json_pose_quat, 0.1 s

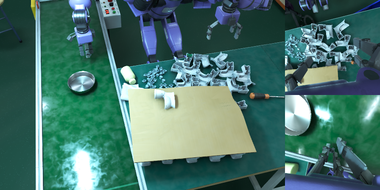R 334 -569 77, 0 0 -100, -99 -11 0, 17. L 558 125 251, 0 0 -100, 0 100 0, 128. Camera 1582 -552 1185, -61 16 -78, 23 97 1
{"right": {"position": [0.334, -0.569, 0.077], "rotation": [0.000, -0.747, 0.665, -0.003], "gripper": 0.017}, "left": {"position": [0.558, 0.125, 0.251], "rotation": [0.000, 0.000, 1.000, 0.001], "gripper": 0.128}}

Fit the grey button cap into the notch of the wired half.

{"right": {"position": [0.338, -0.571, 0.079], "gripper": 0.016}}
